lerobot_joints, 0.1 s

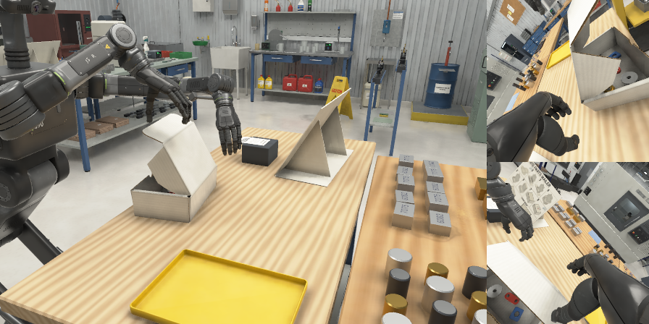R joints 101 26 -70 96 69 -92 53, 519 -48 279, 0 0 -100, 97 24 0, 84, tips 15 -1 125, 21 99 126, 4 97 125, -12 98 122, -28 103 103. L joints 83 41 -70 72 98 -68 -42, 601 200 119, 10 4 -99, -40 92 0, 44, tips 15 -20 124, 21 -77 126, 4 -81 125, -12 -82 122, -27 -87 109. Torso joints 284. Base. Camera 984 -952 538, -25 90 -36, 96 27 1
{"right_j1.pos": 101.1, "right_j2.pos": 25.8, "right_j3.pos": -69.6, "right_j4.pos": 96.3, "right_j5.pos": 69.1, "right_j6.pos": -91.8, "right_j7.pos": 52.9, "right_grip.pos": 87, "right_thumb_x.pos": 15.0, "right_thumb_y.pos": -0.8, "right_thumb_z.pos": 125.1, "right_index_x.pos": 20.7, "right_index_y.pos": 98.7, "right_index_z.pos": 126.4, "right_middle_x.pos": 4.1, "right_middle_y.pos": 97.1, "right_middle_z.pos": 125.3, "right_ring_x.pos": -12.1, "right_ring_y.pos": 97.8, "right_ring_z.pos": 121.9, "right_little_x.pos": -28.1, "right_little_y.pos": 102.7, "right_little_z.pos": 102.6, "left_j1.pos": 83.0, "left_j2.pos": 40.6, "left_j3.pos": -70.4, "left_j4.pos": 71.8, "left_j5.pos": 98.0, "left_j6.pos": -67.6, "left_j7.pos": -41.8, "left_grip.pos": 45, "left_thumb_x.pos": 15.0, "left_thumb_y.pos": -20.2, "left_thumb_z.pos": 124.5, "left_index_x.pos": 21.2, "left_index_y.pos": -76.8, "left_index_z.pos": 125.5, "left_middle_x.pos": 4.4, "left_middle_y.pos": -81.1, "left_middle_z.pos": 125.3, "left_ring_x.pos": -12.2, "left_ring_y.pos": -81.6, "left_ring_z.pos": 121.8, "left_little_x.pos": -27.5, "left_little_y.pos": -87.4, "left_little_z.pos": 109.2, "t1.pos": 284.2, "forward.pos": 0.0, "left.pos": 0.0, "turn_left.pos": 0.0}

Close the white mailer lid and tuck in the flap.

{"right_j1.pos": 101.6, "right_j2.pos": 15.1, "right_j3.pos": -71.1, "right_j4.pos": 81.1, "right_j5.pos": 70.2, "right_j6.pos": -92.0, "right_j7.pos": 48.6, "right_grip.pos": 88, "right_thumb_x.pos": 14.8, "right_thumb_y.pos": -3.1, "right_thumb_z.pos": 124.3, "right_index_x.pos": 20.8, "right_index_y.pos": 99.3, "right_index_z.pos": 125.3, "right_middle_x.pos": 4.1, "right_middle_y.pos": 96.7, "right_middle_z.pos": 125.4, "right_ring_x.pos": -12.1, "right_ring_y.pos": 98.0, "right_ring_z.pos": 121.9, "right_little_x.pos": -28.2, "right_little_y.pos": 99.2, "right_little_z.pos": 104.9, "left_j1.pos": 82.2, "left_j2.pos": 33.0, "left_j3.pos": -71.4, "left_j4.pos": 65.9, "left_j5.pos": 95.4, "left_j6.pos": -64.7, "left_j7.pos": -44.3, "left_grip.pos": 27, "left_thumb_x.pos": 15.0, "left_thumb_y.pos": -28.4, "left_thumb_z.pos": 124.4, "left_index_x.pos": 21.2, "left_index_y.pos": -64.3, "left_index_z.pos": 125.5, "left_middle_x.pos": 4.4, "left_middle_y.pos": -69.0, "left_middle_z.pos": 125.3, "left_ring_x.pos": -12.2, "left_ring_y.pos": -69.6, "left_ring_z.pos": 121.8, "left_little_x.pos": -27.5, "left_little_y.pos": -75.0, "left_little_z.pos": 109.5, "t1.pos": 284.2, "forward.pos": -0.1, "left.pos": -0.1, "turn_left.pos": 0.0}
